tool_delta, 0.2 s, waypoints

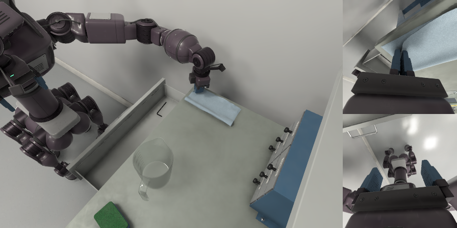R -430 430 388, 0 100 0, -59 0 -81, 94. L 122 662 625, 0 100 0, 19 0 -98, 5. Camera 1565, 0 81 59, 100 1 0

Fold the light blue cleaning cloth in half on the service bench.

R500500500 L499507484500500500503
